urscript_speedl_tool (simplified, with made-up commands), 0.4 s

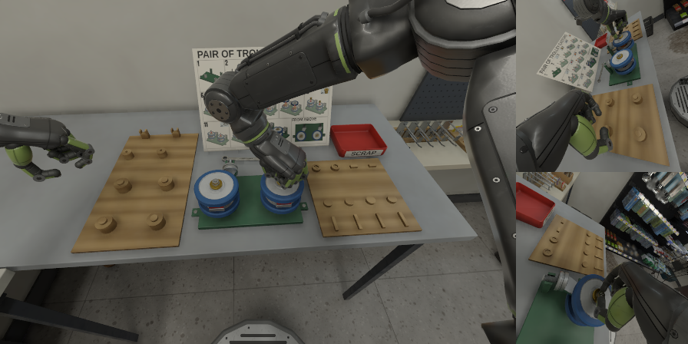R 58 382 314, 0 100 0, 95 0 -30, 3, tips 16 33 107, 19 57 108, 7 45 63, -10 42 56, -22 42 51. L -366 322 288, 0 100 2, -83 1 -56, 13, tips 18 -27 106, 17 -67 107, 6 -44 75, -10 -40 66, -22 -39 59. Base. Head 0 48. Camera 490, 0 74 67, 100 0 0

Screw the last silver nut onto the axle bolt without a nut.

right: speedl(in_tool([0.001, 0.000, 0.001, -0.01, 0.01, 0.05]), a=5)
right: rq_move(225)
right: set_thumb([0.001, -0.021, 0.004])
right: set_index([-0.005, 0.029, 0.004])
right: set_middle([0.000, 0.000, 0.005])
right: set_ring([0.000, -0.003, 0.003])
right: set_little([-0.001, -0.002, 0.003])
left: speedl(in_tool([0.000, -0.001, 0.000, 0.00, 0.00, 0.00]), a=5)
left: rq_move(220)
left: set_thumb([0.000, 0.000, 0.000])
left: set_index([0.000, 0.000, 0.000])
left: set_middle([0.000, 0.000, 0.000])
left: set_ring([0.000, 0.000, 0.000])
left: set_little([0.000, 0.000, 0.000])
set_base([0.000, 0.000, 0.000])
set_head([0.00, 0.00])
